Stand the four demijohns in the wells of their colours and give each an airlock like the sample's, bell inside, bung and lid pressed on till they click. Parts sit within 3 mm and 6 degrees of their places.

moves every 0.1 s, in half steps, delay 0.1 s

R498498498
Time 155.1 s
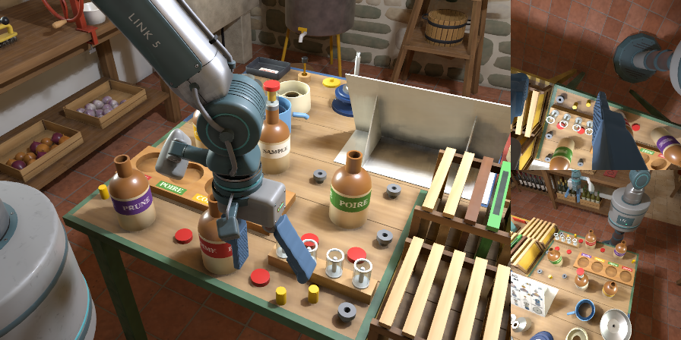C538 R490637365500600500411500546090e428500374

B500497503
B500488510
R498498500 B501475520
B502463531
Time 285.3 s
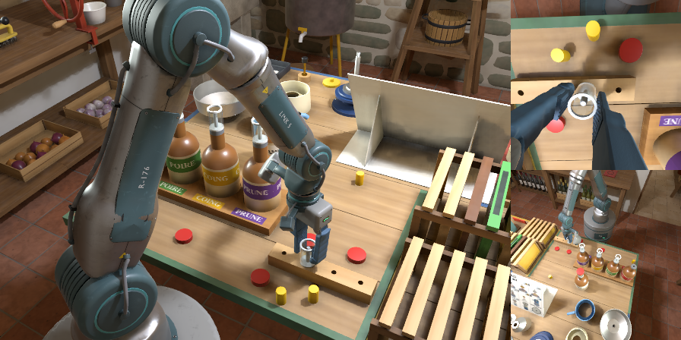C538 R519695424500600500435500576034e472554391

hold
R500498498500500500490
hold
R500496498
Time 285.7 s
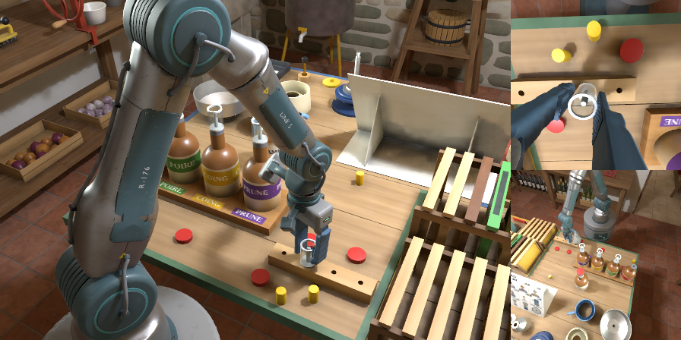C538 R519695424500600500435500576034e473554391

R498486498
R498474498
R498460498
R498452498
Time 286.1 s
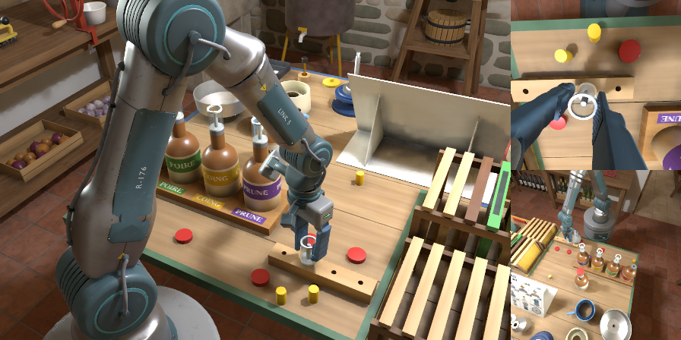C538 R519691424500600500435500576034e471553390

R498458498
R498470500
R498484500
hold
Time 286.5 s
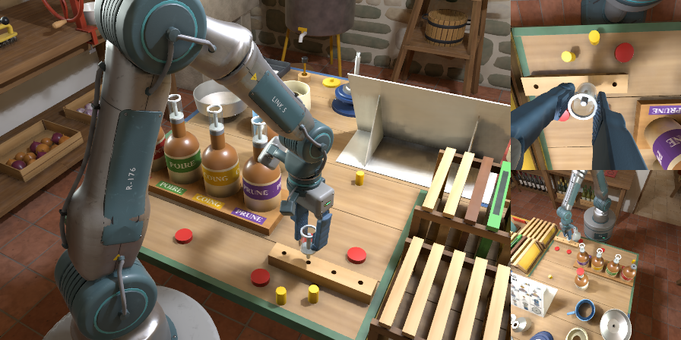C538 R519684424500600500435500576034e466550386

hold
R492478501
R480458504
R453444513
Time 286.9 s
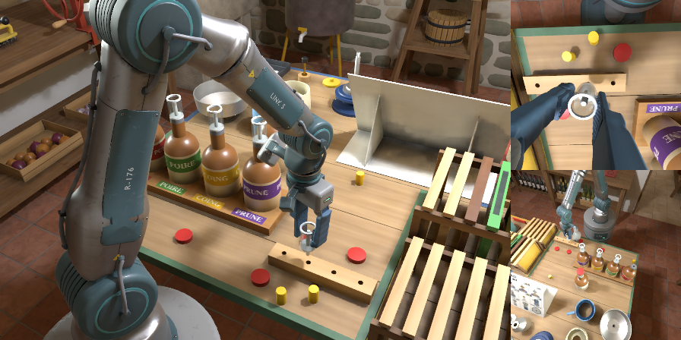C538 R519682424500600500435500576034e464549385

R428442522
R411450530
R401460533
R395466535
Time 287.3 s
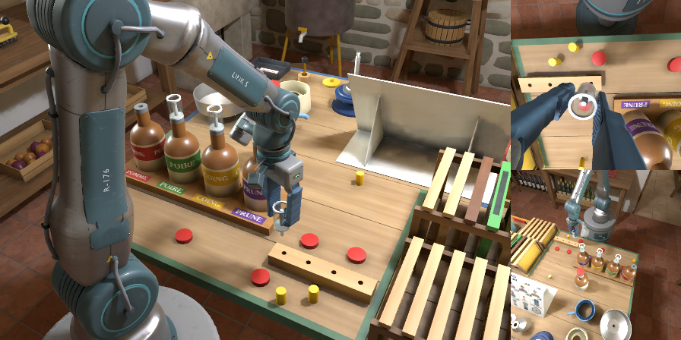C538 R505671429501600499435501576034e451545379

R393470534
R393472534
R395474535
R395472535
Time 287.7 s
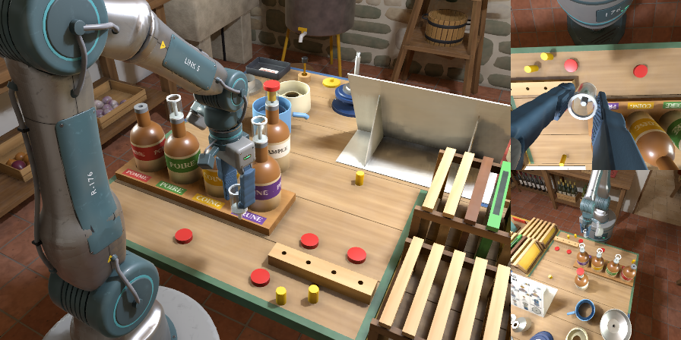C538 R483664436502600499435502576034e440543372

R395472537
R398472543
R401472551
R408470562
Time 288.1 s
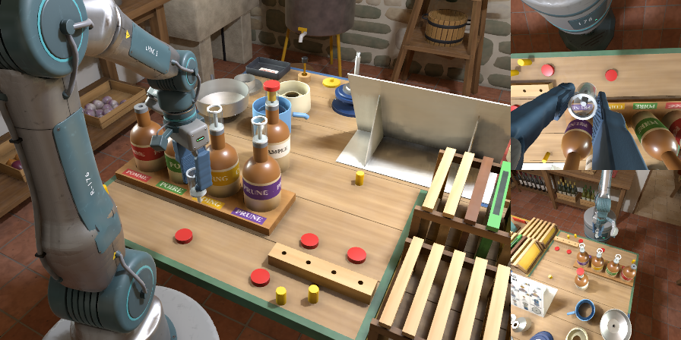C538 R458658446502600499435502576034e436543368

R417470573
R428472582
R439472589
R450470598
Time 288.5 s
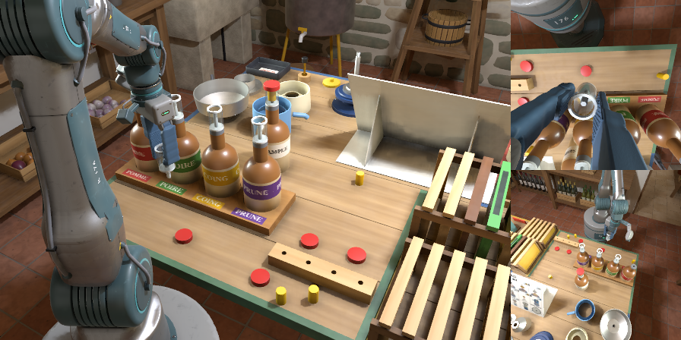C538 R441652463501600499435501576034e436544377

R459470603
R465472604
R469474604
R469474606
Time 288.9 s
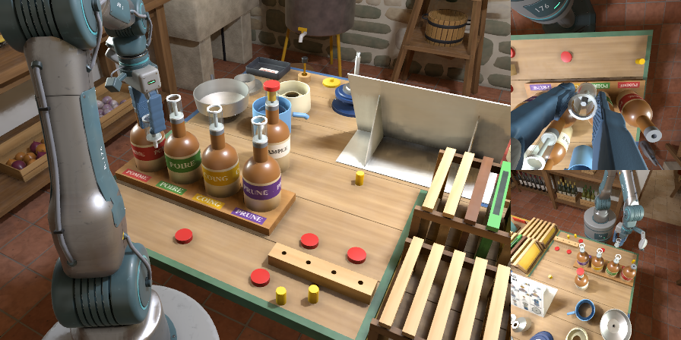C538 R432646485501600499435501576034e434547394

R469472606
R471472606
R471474604
R471478602
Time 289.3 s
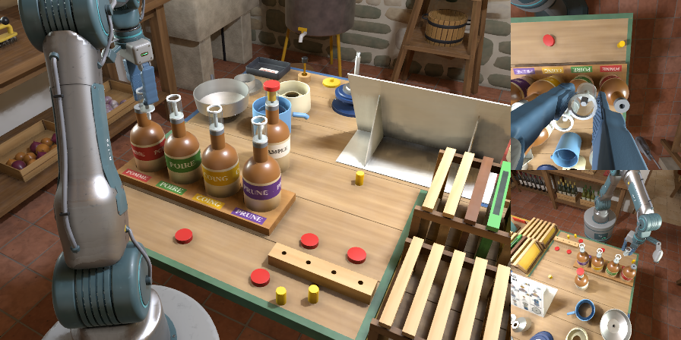C538 R425640508501600499435501576034e432555413

R472482598
R478492577
R485502550
R494502523
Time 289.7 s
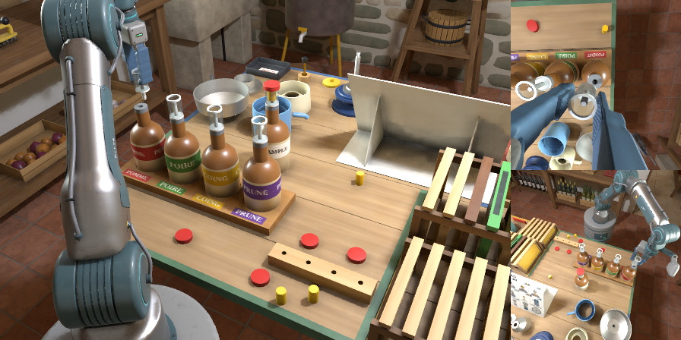C538 R420638527501600499435501576034e428568431

hold
hold
hold
hold
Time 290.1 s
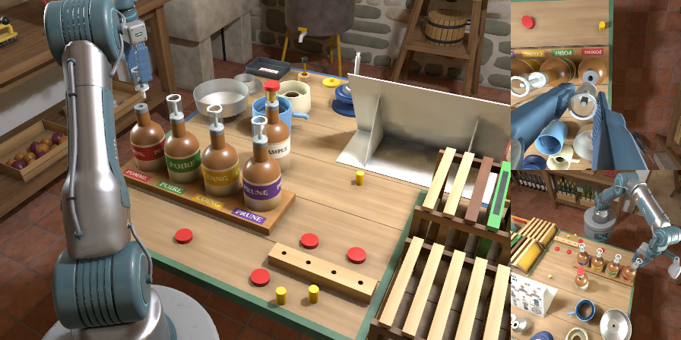C538 R419638529500600500435500576034e428571434

hold
hold
R504496498
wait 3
R493508489
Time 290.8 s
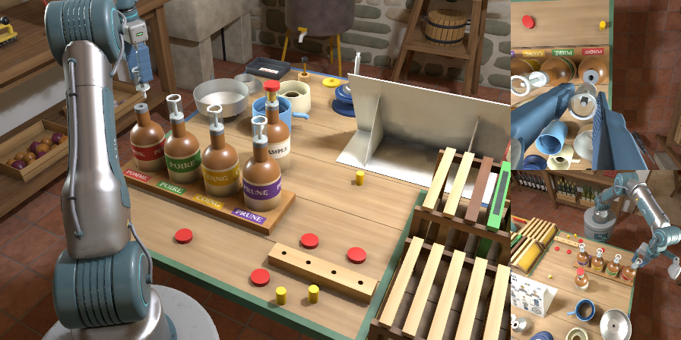C538 R420638529500600500435500576034e428571434

R484516482
R484516484
R491514489
R497516494
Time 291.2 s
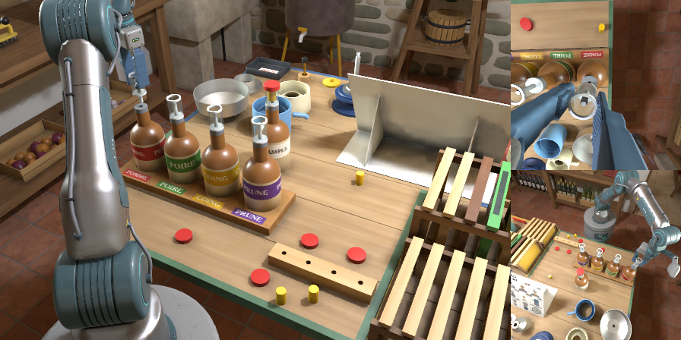C538 R417641527501600500435500576034e427569432

R500514496
R502518496
R502524498
R502528498
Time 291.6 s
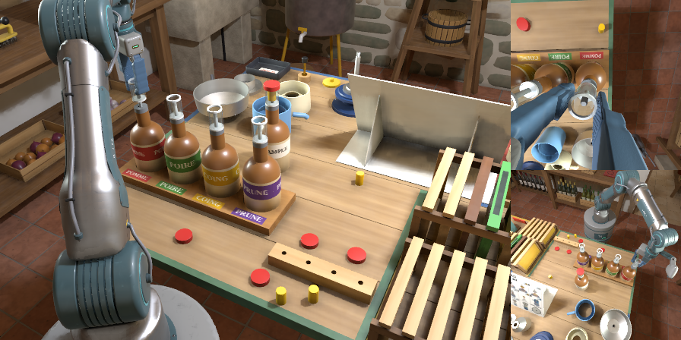C538 R417645526500600500435500576034e427569432

R502526498
R502514496
hold
hold
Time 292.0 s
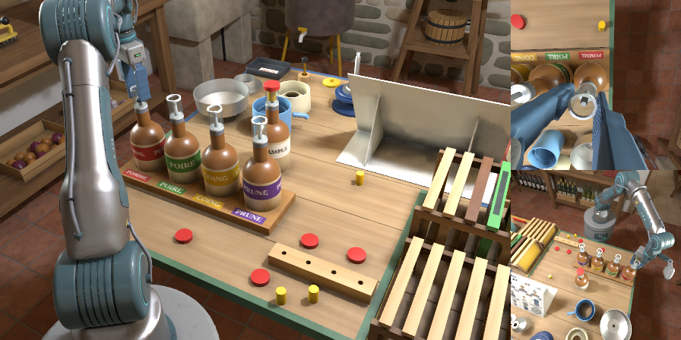C538 R417650526500600500435500576034e427569433

R502502498500500500500
R502500498500500500515
R502500498500500500514
hold
hold
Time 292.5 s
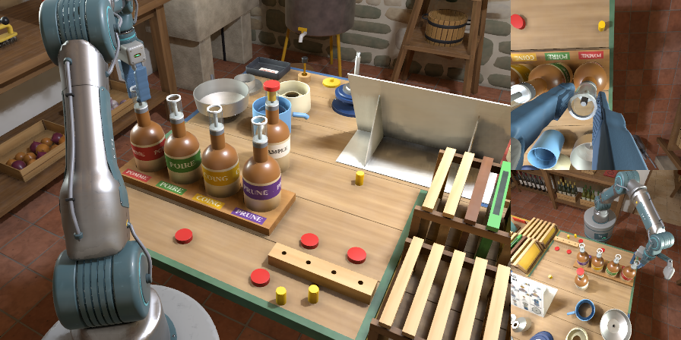C538 R417650526500600500435500576040e427570433

hold
R502496496
R502494496
R500478498
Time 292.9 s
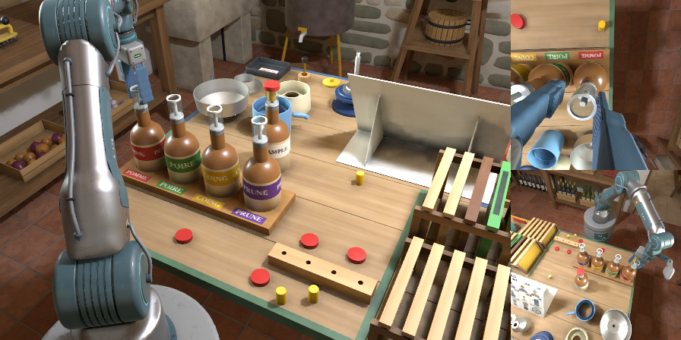C538 R417650526500600500435500576048e427569432

R498458498
R496436496
R491428489502500502500
R475444471504500504500
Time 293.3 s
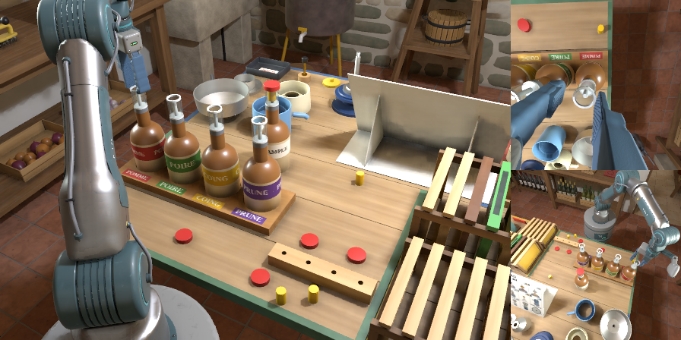C538 R416642526500600500435500576048e427569432

R459472452504500504487
R445506438504500504500
R438530430504500504500
R438546428505500506500
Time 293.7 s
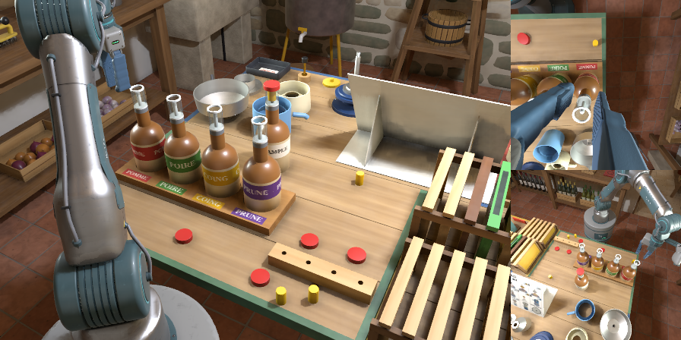C538 R408636517498600503435496576035e425561421

R442554432505500506500
R449566439507500505500
R454574447507500505500
R463584456505500508500
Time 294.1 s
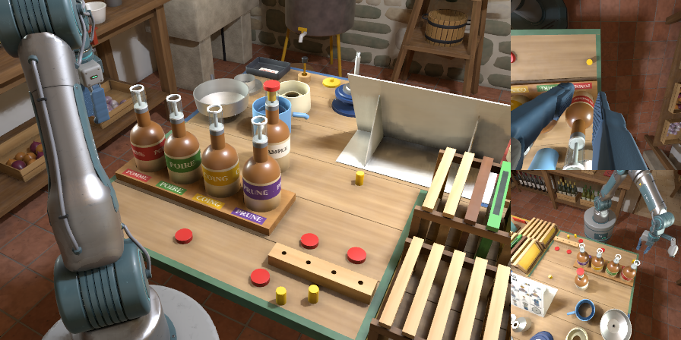C538 R393651502494599509435490575035e422555410

R472592465505500508500
R483596476507500505500
R490598483507500505500
R497598490505500506500
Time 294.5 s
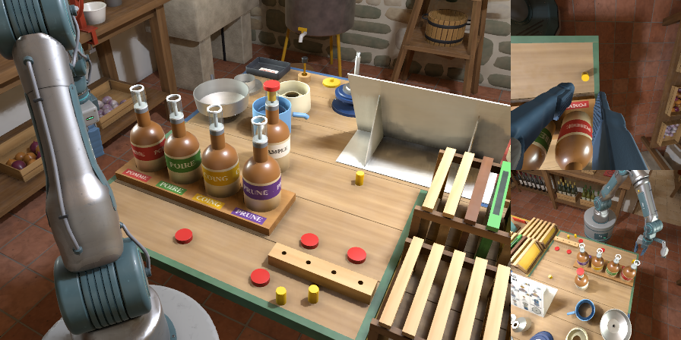C538 R388669496490599512436484575035e419555411

R502592496505500506500
R502570498
R502546496502500502500
R502522496
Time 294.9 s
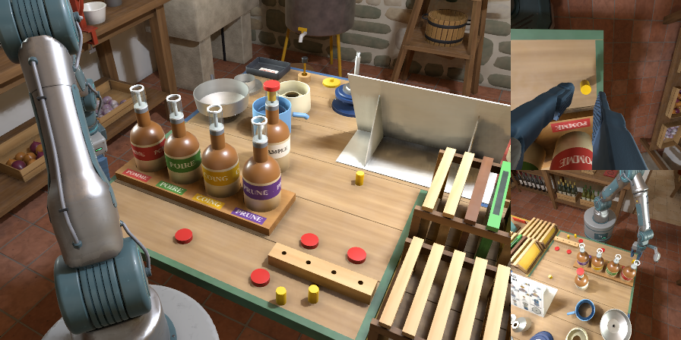C538 R387689495487598515436480574035e417560419

hold
hold
hold
R500508502
R501520506
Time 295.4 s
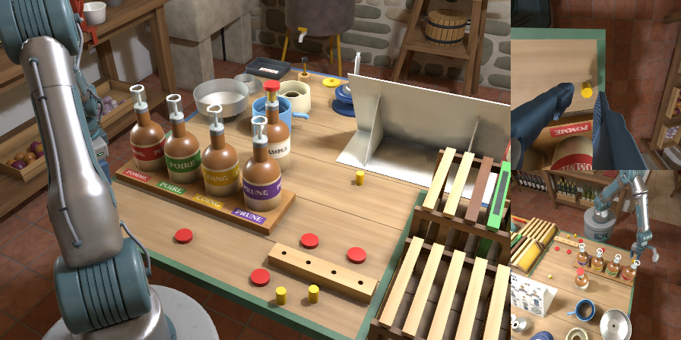C538 R387692495487598516436480574035e416561420

R501530508
R501534508
R500534504
R500528500
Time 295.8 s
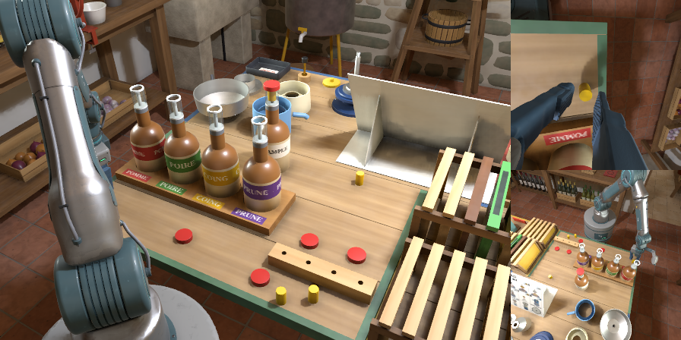C538 R387699497487598515436480574035e415565425

R502520496
R502512496502500502483
R504504498
R506498495500500500500
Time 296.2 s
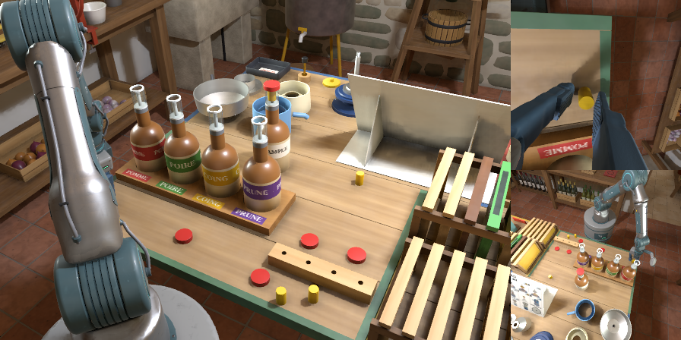C538 R387704497487598516436480574035e414568428

hold
R502498498500500500494
hold
R500498498500500500493
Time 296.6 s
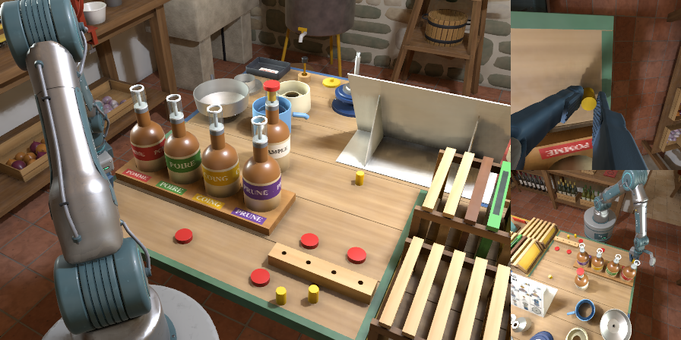C538 R387704496487598516436479574021e414567427

R500496498
R502480498500500500504
R502462498
R502450498
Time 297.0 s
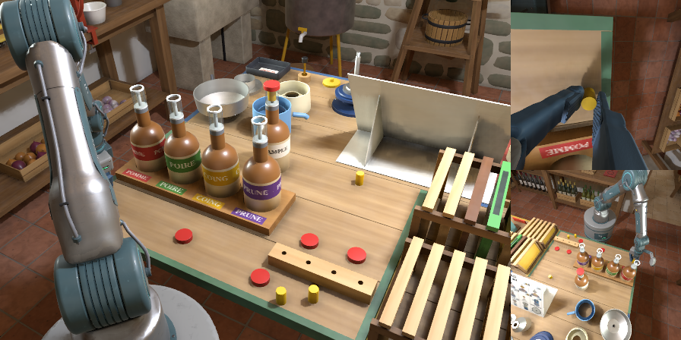C538 R387703496487598516436479574020e415567427

R500450498
R500466498
hold
R502498500
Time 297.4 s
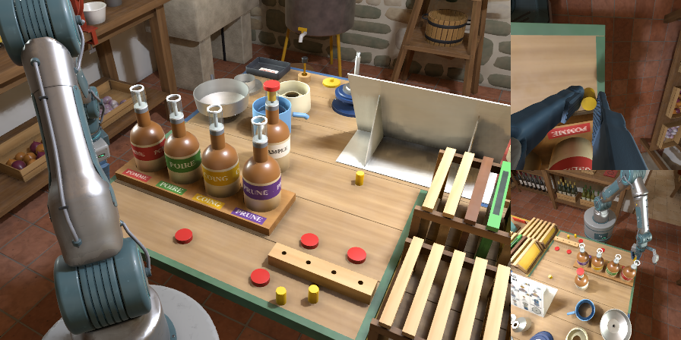C538 R387694496487598516436479574020e416563422

hold
R502494498
R502476498
R502454498
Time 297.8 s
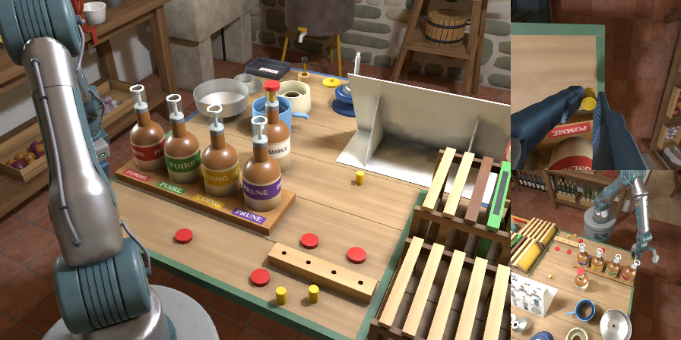C538 R387694496487598516436480574020e416563422

R502426498
R500404498498500498500
R502390500496500496500
R504388502
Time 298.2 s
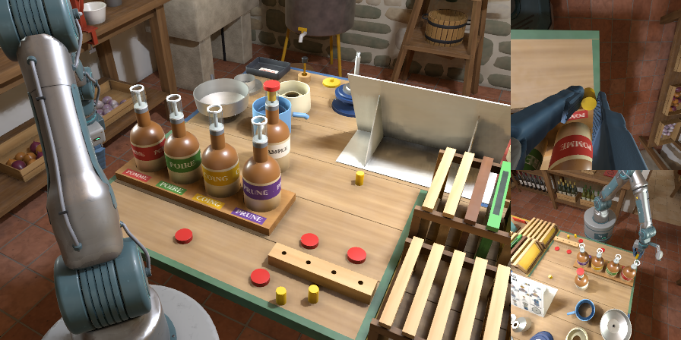C538 R387679496487598515436480574020e419557414

R509388509498500498500
R518390516496500498500
R529396527496500496500
R540404536
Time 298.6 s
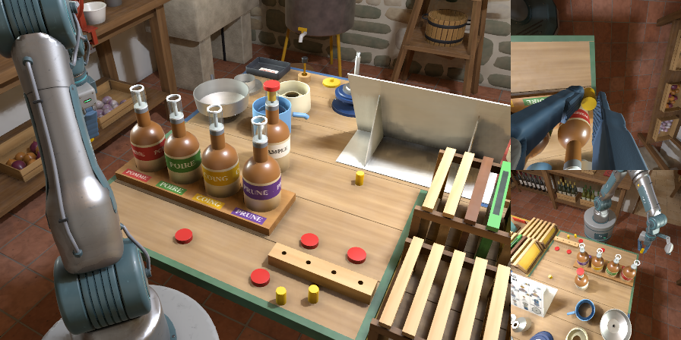C538 R389655498489599513436483575020e422553406

R553416547498500496500
R565428557496500496500
R572442567
R576454568498500498500
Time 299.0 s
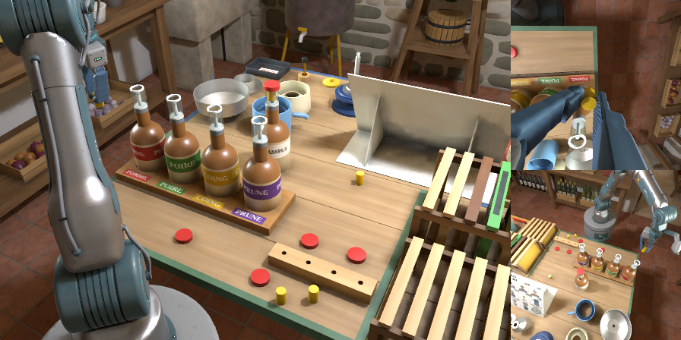C538 R400636508492599510435487575020e425554410

R576466568
R571480565500500496500
R553502547
R533518527500500498500
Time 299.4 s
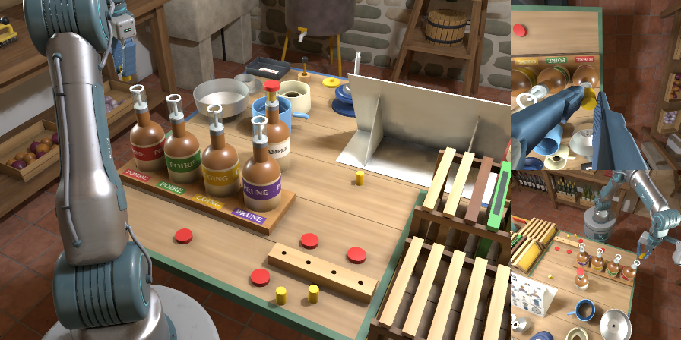C538 R413629521492599509435488575020e429561422

R513516511
hold
hold
hold
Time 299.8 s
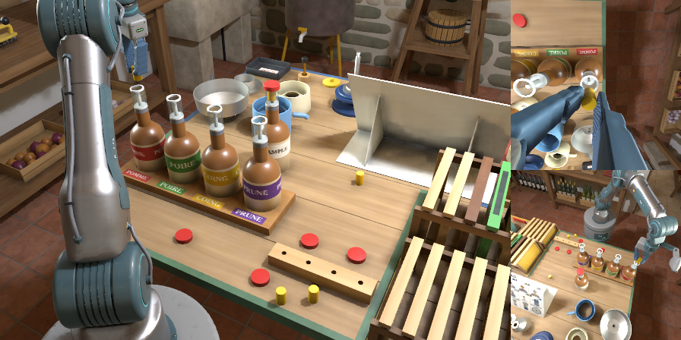C538 R419632527494599508435490575020e430564426

R497508494
R493516491
R493518489
R495516492
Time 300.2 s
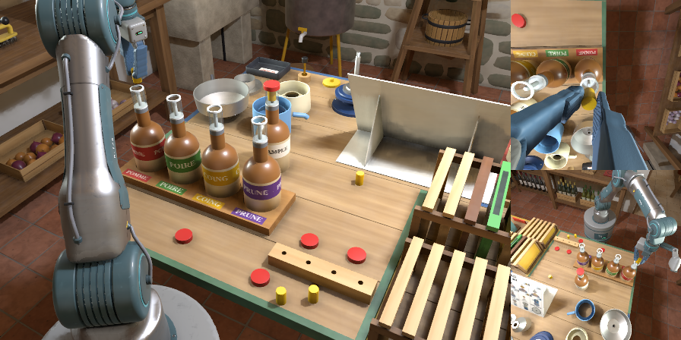C538 R418634526494599508435490575020e430563426

R498516496
R500516498500500502507
R500520498
R500520498
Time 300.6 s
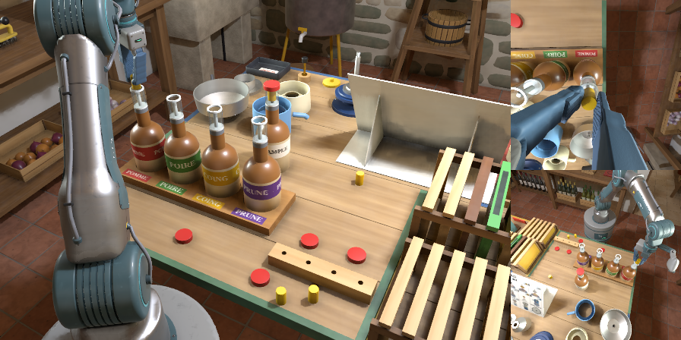C538 R418638525493599508435489575021e430563425

R500514498
R500502498500500500514
R500498498500500500513
hold
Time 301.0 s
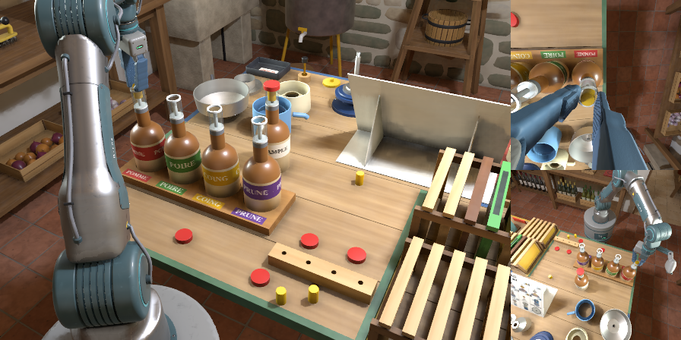C538 R417641526493599508435489575033e430564426

hold
R502496498
hold
hold
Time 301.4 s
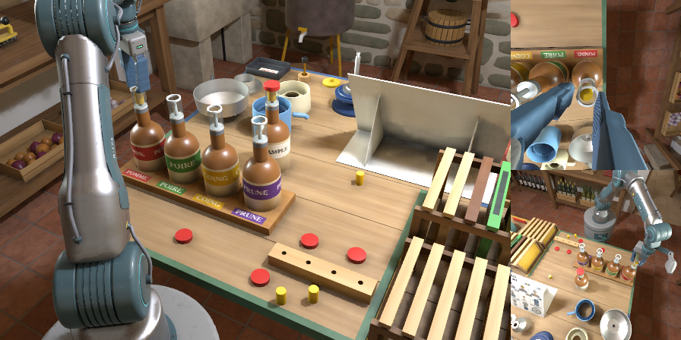C538 R417641526493599508435489575035e430564426

hold
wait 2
R502478496
R505458493
R516440478502500500500
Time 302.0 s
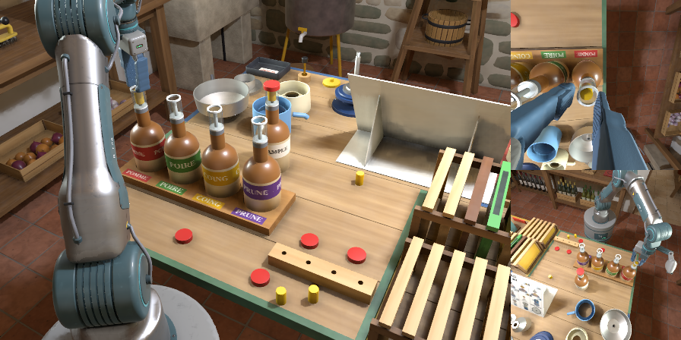C538 R417640526493599508435489575034e430564426

R528438459
R545456435
R558488417500500502500
R561516411500500502500
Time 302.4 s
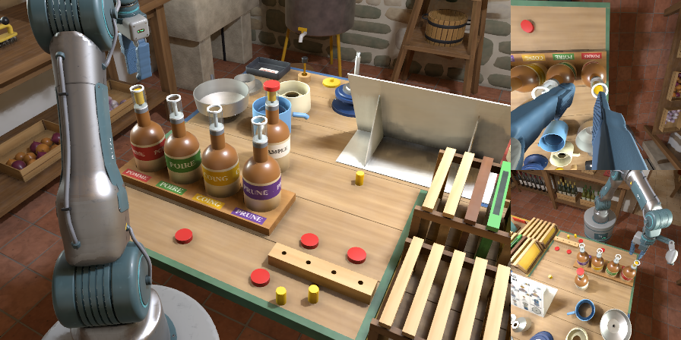C538 R422629520493599509435489575034e432557416

R561530413
R559536415500500500500
R559538415
R559538413502500500500
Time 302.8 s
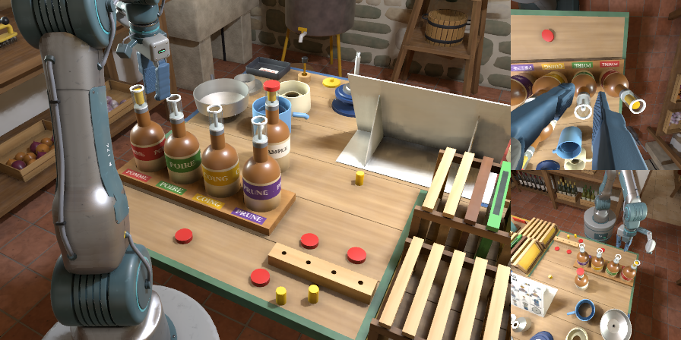C538 R436635499491599510435487575034e437549400

R559538413
R557538413500500502500
R557540415
R559540415500500500500
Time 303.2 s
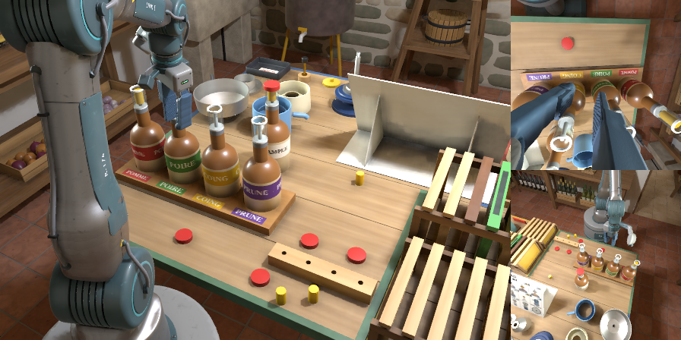C538 R448642483491599512435485575034e439545386

R557538415
R557538415500500500500
R557540415
R557540415
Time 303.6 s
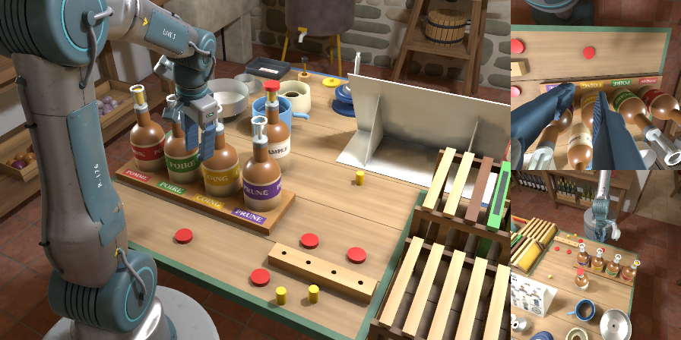C538 R462653463489599513435483574034e440544376

R557538415500500498500
R557538415500500500500
R557540415500500500500
R559540417
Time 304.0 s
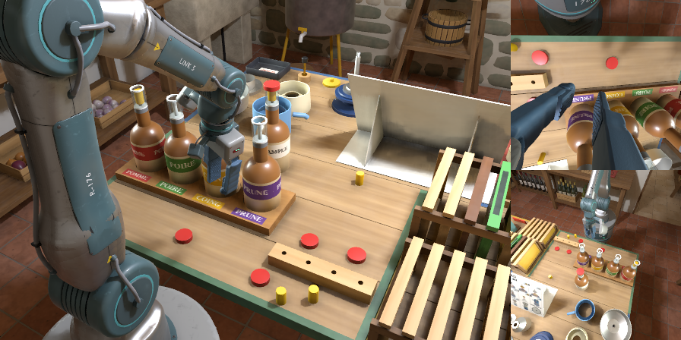C538 R475662445488598514436481574034e439543371

R559538415500500498500
R557540415
R557542415500502500500
R558544417
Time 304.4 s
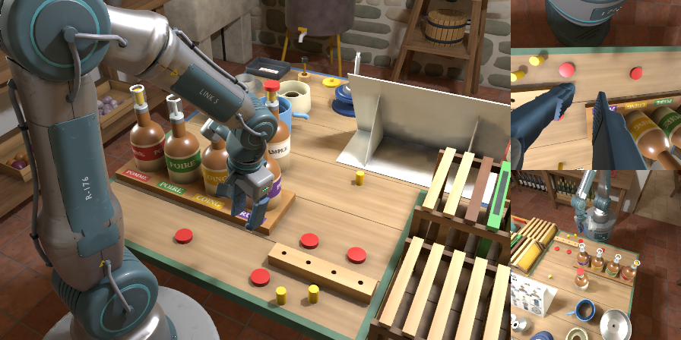C538 R487671426487598516436480574034e443543371

R556550420
R551558428
R542562439498500498500
R528556459
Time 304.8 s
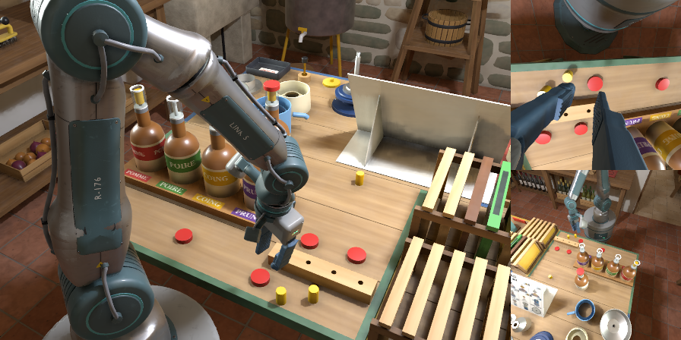C538 R499682410486598517436478574034e454545373

R514544478
R505524491
hold
R500498498500500500500
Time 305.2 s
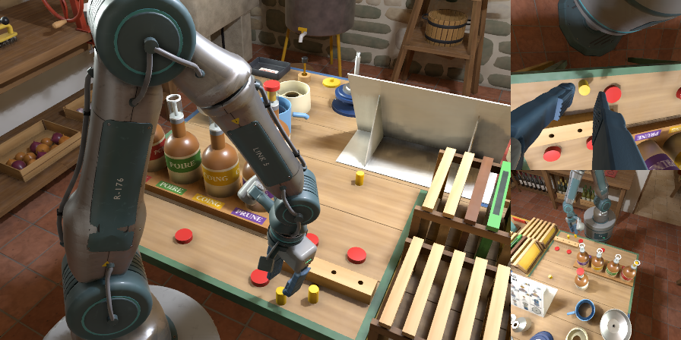C538 R503692404486598516436479574034e465548376

hold
hold
hold
hold
R496498500
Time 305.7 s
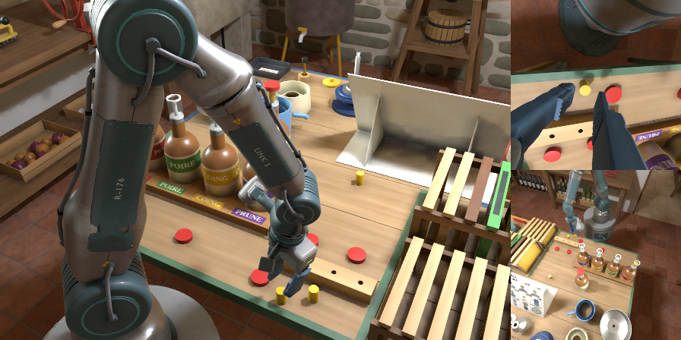C538 R504692404486598516436479574034e465548376

hold
hold
hold
R498512500
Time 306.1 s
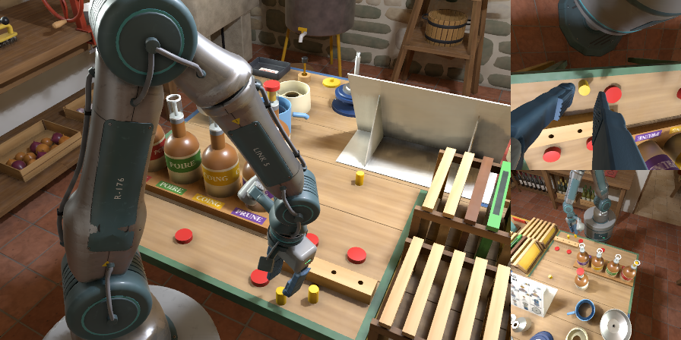C538 R503692404486598516436479574034e465548376

R496528500
R496542500
R498544498
R498536498
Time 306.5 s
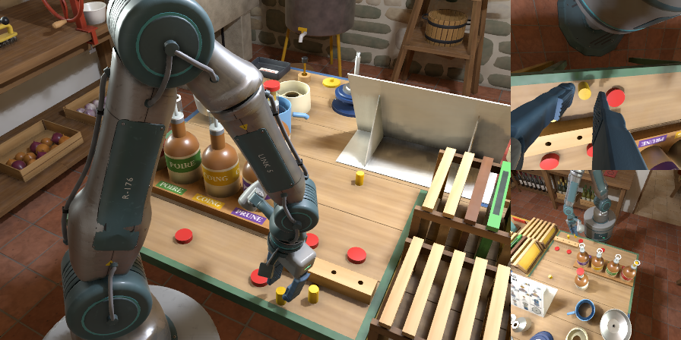C538 R503698405486598516436479574034e471550378

R498522498500500498484
R498510496
R500502496
R502498496
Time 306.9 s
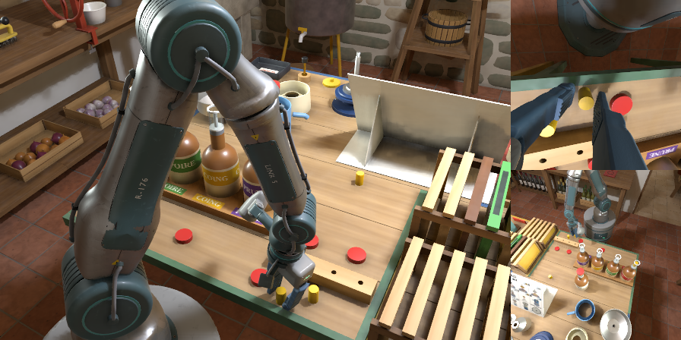C538 R503704404487598516436479574029e477553381

hold
hold
R498498498500500500492
hold
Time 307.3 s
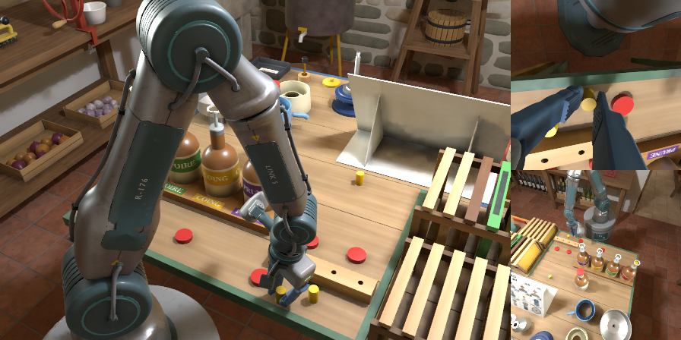C538 R503704404487598516436479574021e477553381

R498496498
R498480500
R498464500500500500504
R498452498
